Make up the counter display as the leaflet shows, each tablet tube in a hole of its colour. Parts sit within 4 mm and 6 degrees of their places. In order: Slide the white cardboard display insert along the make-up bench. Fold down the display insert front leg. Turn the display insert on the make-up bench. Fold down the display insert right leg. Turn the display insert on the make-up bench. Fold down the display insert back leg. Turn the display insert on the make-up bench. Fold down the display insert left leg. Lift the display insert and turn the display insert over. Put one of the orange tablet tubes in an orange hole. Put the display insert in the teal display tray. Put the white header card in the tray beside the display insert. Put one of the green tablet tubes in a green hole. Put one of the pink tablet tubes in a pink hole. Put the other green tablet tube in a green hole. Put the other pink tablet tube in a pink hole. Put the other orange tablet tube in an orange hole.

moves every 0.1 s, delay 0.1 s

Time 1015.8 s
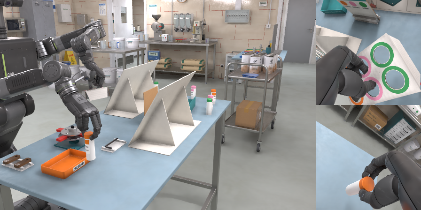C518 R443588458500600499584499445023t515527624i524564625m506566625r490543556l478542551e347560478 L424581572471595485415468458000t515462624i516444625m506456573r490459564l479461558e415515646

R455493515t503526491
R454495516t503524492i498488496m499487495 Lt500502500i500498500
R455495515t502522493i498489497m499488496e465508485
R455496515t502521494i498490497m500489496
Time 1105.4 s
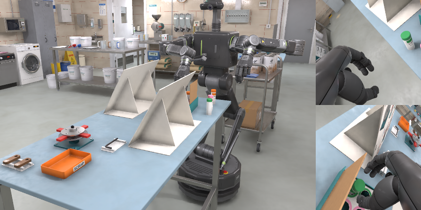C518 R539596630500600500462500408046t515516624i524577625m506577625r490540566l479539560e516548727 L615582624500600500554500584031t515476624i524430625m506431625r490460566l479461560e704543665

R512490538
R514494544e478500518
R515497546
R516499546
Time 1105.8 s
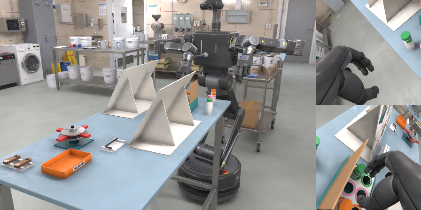C518 R543593644499600499461499408046t515516624i524577625m506577625r490540566l479539560e507546733 L615581625499600500554500584031t515476624i524430625m506431625r490460566l479461560e704543665

R515500546
R515500546
R515500546
R515499545
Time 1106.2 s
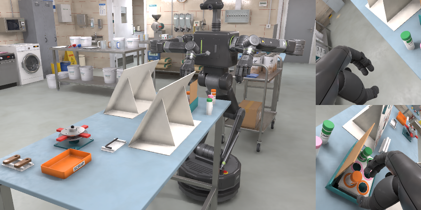C518 R550593662500600499461499408046t515516624i524577625m506577625r490540566l479539560e500546740 L615581625499600500554500584031t515476624i524430625m506431625r490460566l479461560e704543665

R515499545
R515500545
R515501545e495505507
R514505543
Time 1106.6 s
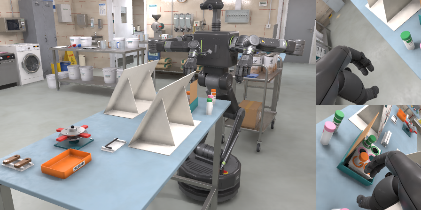C518 R556593680499600499461499408046t515516624i524577625m506577625r490540566l479539560e497546744 L615581625499600500554500584031t515476624i524430625m506431625r490460566l479461560e704543665

R513511539
R508518526
R503520511
R500513502
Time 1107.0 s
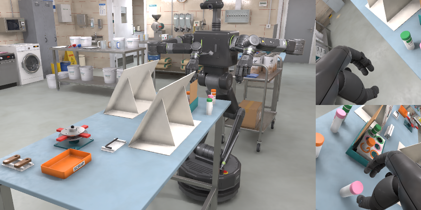C518 R560598692500600500461499408046t515516624i524577625m506577625r490540566l479539560e496550746 L615581625500600500554500584031t515476624i524430625m506431625r490460566l479461560e704542665

R499505500
hold
hold
hold
R500502501t500501500m500499500
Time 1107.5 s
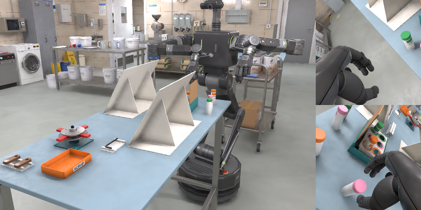C518 R560600692500600500461500408046t515516624i524577625m506577625r490540566l479539560e496552747 L615581625499600500554500584031t515476624i524430625m506431625r490460566l479461560e704542665

R500504501t501509499i500497500m500496499r500500499l500500499
R500507501t500502500i500499500m500498500r501500500l500500501
R500509501t501506499i500497500m500497499r500500499l500500499
R500511501t501514497i499492499m500492498r500500498l500501498
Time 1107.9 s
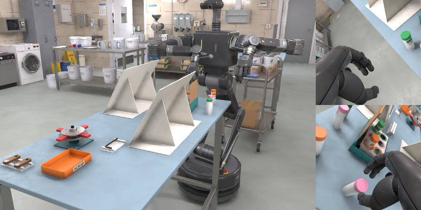C518 R561603692500600500461500408040t515521624i523576625m506575625r490540566l479539560e496553746 L615581625499600500554500584031t515476624i524430625m506431625r490460566l479461560e704542665

R500511501t500501500i500499500m500499500r499500500l501500500
R499509501t499495501m500502501r500500501l500500501
R499506501t499490502
R499503500
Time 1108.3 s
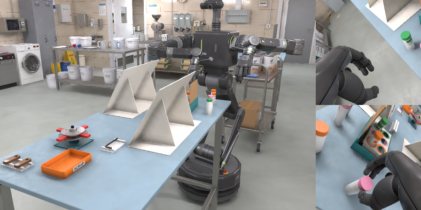C518 R561607692500600500461500408036t515522624i523574625m506573625r490540566l479539559e496555747 L615581625499600500554500584031t515476624i524430625m506431625r490460566l479461560e704542665

Rt500498500
hold
R500499501
hold
Rt500506500i500496500m500495500
R499499502t500511500i500490500m500489500
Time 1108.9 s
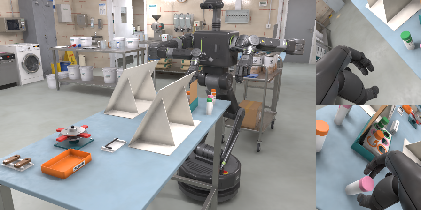C518 R561607692500600500461500408041t515519624i523574625m506574625r490540566l479539560e496556747 L615581625499600500554500584031t515476624i524430625m506431625r490460566l479461560e704542665

Rt500508500i500492500m500492500
Rt501510498i500496499m500495498r500500499l500500499
Rt503525492i499490497m500489495r500500497l501500497
Rt505539482i498482494m499482491
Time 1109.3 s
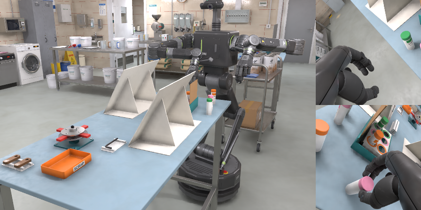C518 R561607693500600500461500408026t515527624i524568625m506567625r490540565l478539559e496556747 L615581625499600500554500584031t515476624i524430625m506431625r490460566l479461560e704542665

Rt505540481i497480493m499480491r500500497
Rt505540480i497478492m499478490r500500497l501500498
Rt504538481l500500498
R500497501t504535484i497480493m501480491r500500497l500500498
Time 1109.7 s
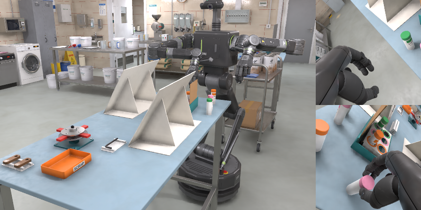C518 R561607693500600500461500408022t516530623i524567625m505567625r490540562l479539556e496556747 L615581625499600500554500584031t515476624i524430625m506431625r490460566l479461560e704542665

R500492501t503532486i497482494m501482492r500500497l500500498
R500484501t502530487i497484495m501483493l500501498
R500475501t502528489i498485496m499484494r500501497l500501498
R499469500t502526490i498486496m500485494l500501498
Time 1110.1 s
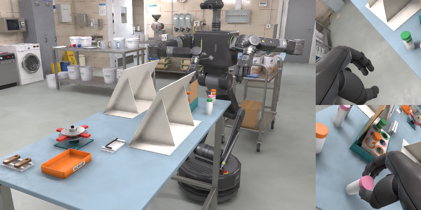C518 R561603693500600500461500408022t515529624i524567625m506567625r490540559l479540553e496554747 L615581625499600500554500584031t515476624i524430625m506431625r490460566l479461560e704542665

R497466496t502525491i498487496m500486494
R496467490t501523492m500486495r500501499l500501499
R493470483t501522492i497488496m499487495l500501499
R492474478r499501499
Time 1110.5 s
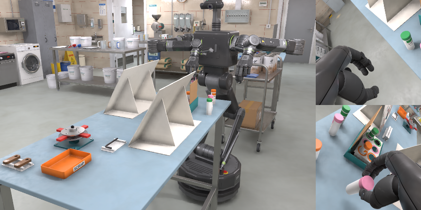C518 R560591690500600500461500408023t515529624i525566625m506567625r490541557l478541552e496546746 L615581625499600500554500584031t515476624i524430625m506431625r490460566l479461560e704542665

R491479475i498489497r499501499e503492496
R490482472
R489486470t502525491i498487496m500486495r500501500
R489488469
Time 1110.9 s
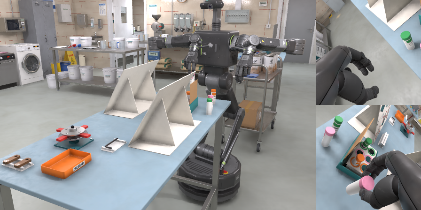C518 R556583679500600500461500408023t515529624i524566625m505567625r490542556l478541551e497542744 L615581625500600500554500584031t515476624i524430625m506431625r490460566l479461560e704542665

R489490469
R489492468
R489495469
R489497468
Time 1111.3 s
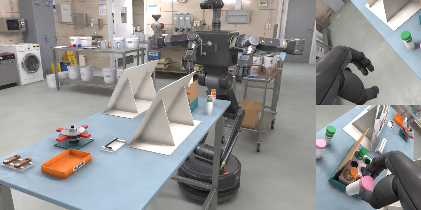C518 R552579666500600501461501408023t515529624i524566625m505567625r490543556l478541551e499539741 L615582625500600500554500584031t515476624i524430625m506431625r490460566l479461560e704542665

R489498468
R489498468
R489499469
R489499469t502524492m501487495
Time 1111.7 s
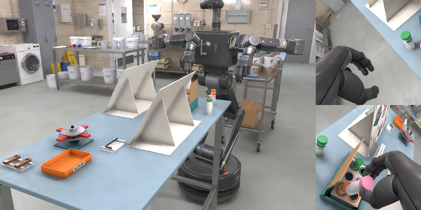C518 R547579653500600501461501408023t515529624i524566625m505567625r490543556l478541551e503539737 L615581625500600500554500584031t515476624i524430625m506431625r490460566l479461560e704542665

R489502471
R490506474
R493517484
R497526493e504518497
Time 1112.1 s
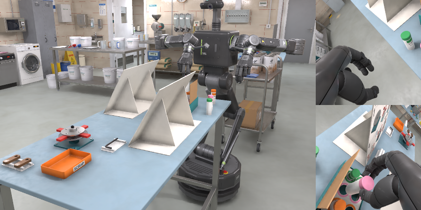C518 R543581641500600501461501408023t515529624i524566625m506567625r490543556l478541551e508539732 L615581624500600500554500584031t515476624i524430625m506431625r490460566l479461560e704542665

R500526500
R500520502t502524492i498489497
R500510502499500500500
hold
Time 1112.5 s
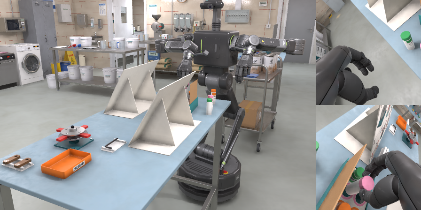C518 R543591640500600500461500408023t515529624i524566625m506567625r490543556l478541551e509545732 L615581625500600500554500584031t515476624i524430625m506431625r490460566l479461560e704542665

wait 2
R500500502t502522492m500488495
R500502503
R499504503
R499505502t503524492i498488496m499487495
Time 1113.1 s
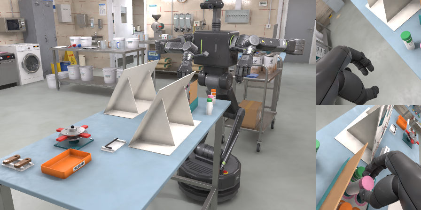C518 R543592640500600500461500408023t515529624i524566625m506567625r490543556l478541551e509546732 L615581625500600500554500584031t515476624i524430625m506431625r490460566l479461560e704542665

R499505502t503525491
R500504501
R500503501
R500502501i497487496m500486495
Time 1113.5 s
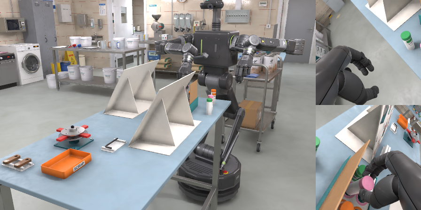C518 R543594640500600500461500408023t515529624i524566625m505567625r490543556l478541551e509547732 L615581625500600500554500584031t515476624i524430625m506431625r490460566l479461560e704542665

R500502502
R500501502
R500501502
R500502501
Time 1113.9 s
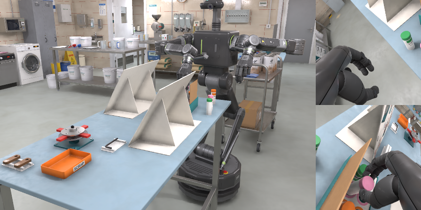C518 R543595640500600500461500408023t515528624i523566625m505566625r490543556l478541551e509548732 L615582625500600500554500584031t515476624i524430625m506431625r490460566l479461560e704542665

R500503501
R500504501
R500504502
R500505502
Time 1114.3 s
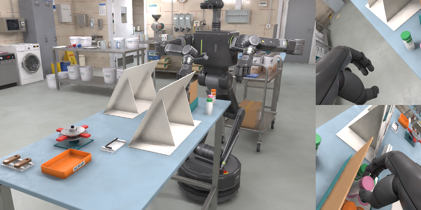C518 R543597640500600500461500408023t515528624i523566625m505566625r490543556l478541551e509549732 L615581625500600500554500584031t515476624i524430625m506431625r490460566l479461560e704542665

R499505502
R499505501
R499505501
R500505501
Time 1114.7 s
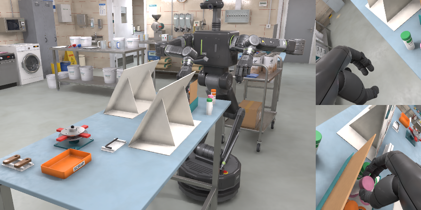C518 R543600641500600500461500408023t515528624i523566625m505566625r490543556l478541551e509550732 L615581625500600500554500584031t515476624i524430625m506431625r490460566l479461560e704542665

R500505502
R500505502
R500505502
R500504501t501524491i498488496m501487494
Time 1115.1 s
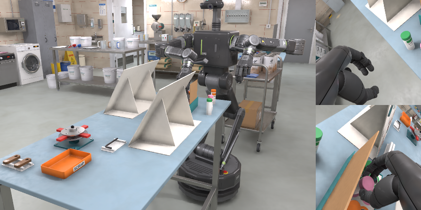C518 R543602641500600500461500408023t515528624i523566625m505566625r490543556l478541551e509552733 L615581625500600500554500584031t515476624i524430625m506431625r490460566l479461560e704542665

R500504501
R500504501
R499504501t502526491m500487495
R499504501
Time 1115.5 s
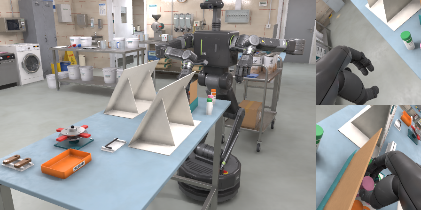C518 R543604641500600500461500408023t514528624i523566625m506566625r490543556l478541551e509553732 L615581625500600500554500584031t515476624i524430625m506431625r490460566l479461560e704542665

R500503502t503527490i498487496
R500502502
R500501501
hold
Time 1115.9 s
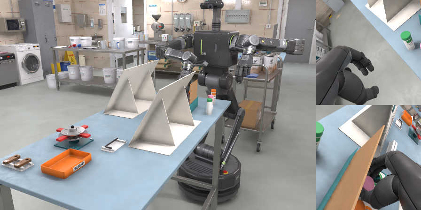C518 R543606641500600500461500408023t514528624i523566625m506566625r490543556l478541551e509554733 L615581625500600500554500584031t515476624i524430625m506431625r490460566l479461560e704542665

R500500501
R500500502
R500501502
hold
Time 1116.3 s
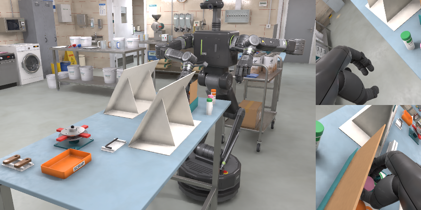C518 R543607640500600500461500408023t514528624i523566625m506567625r490543556l478541551e509554733 L615581625500600500554500584031t515476624i524430625m506431625r490460566l479461560e704542665

hold
Rt501513497i499494499m500493498
R500501501t500499500i500499500m500499500
Ri500501500m500501500
Rt500499500i500502500m500502500
Rt500499500i500502500m500503500
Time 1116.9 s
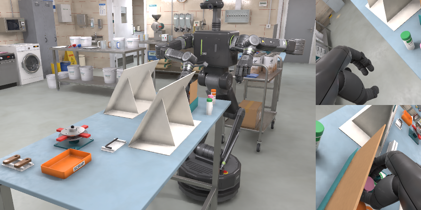C518 R543607640500600500461500408026t514526624i524567625m506567625r490543556l478541551e509554733 L615581625500600500554500584031t515476624i524430625m506431625r490460566l479461560e704542665

Rt500498500i500503500m500503500
Rt500496500i500503500m500504500
Rm500504500
Ri499500500
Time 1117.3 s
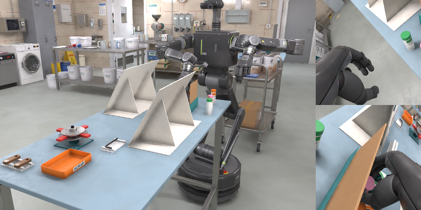C518 R543607641500600500461500408032t514524624i524571625m506571625r490543556l478541551e509554733 L615581625500600500554500584031t515476624i524430625m506431625r490460566l479461560e704542665

Rt500498500i500498500m500501500
R500496501
R500491501
R500485501m500499500
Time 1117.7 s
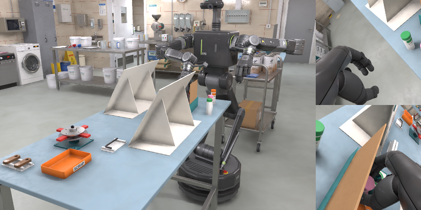C518 R543607640500600500461500408034t514522624i524569625m506573625r490543556l478541551e510554733 L615581625500600500554500584031t515476624i524430625m506431625r490460566l479461560e704542665

R499480501t500501500
R499480501t501500500r500499501l500499501
R499482501i500501500r500499504l501498503
R500488501i500502500l501498505
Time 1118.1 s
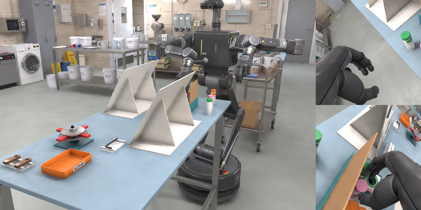C518 R543600640500600500461500408033t514522624i524569625m506572625r490542557l478541551e509550732 L615581625500600500554500584031t515476624i524430625m506431625r490460566l479461560e704542665

Rr500499507
hold
Ri500501500r500499505l500500502
Rr500500502
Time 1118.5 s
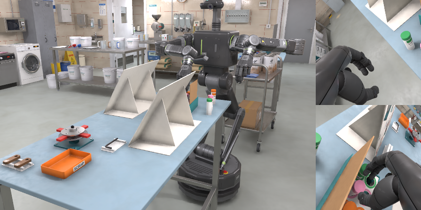C518 R543598640500600500461500408035t515522624i524571625m506572625r490541564l479539556e509549732 L615581625500600500554500584031t515476624i524430625m506431625r490460566l479461560e704542665

R499497503t500497500i500504500m500503500r500500502l500500502 Lt500503500i500497500m500496500
R499490507t500495500i500506500m500506500l500500502 Lt500507500i500492500m500492500
R498483515m500505500 Lm500492500
R499481529500499500500l500500502e482494515
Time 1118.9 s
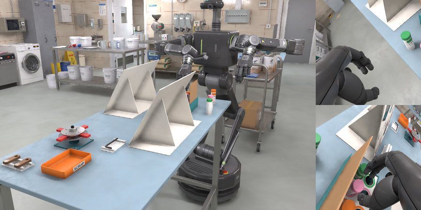C518 R543596642500600500461500408042t515519624i524576625m506576625r490540566l479539558e508548733 L615582624500600500554500584039t515480624i524426625m506426625r490460566l479461560e704542665

R500484542500497500500
R503488550500496500500
R506491552500495500500 L498498502
R509495553501495499500 L493499500500499500500
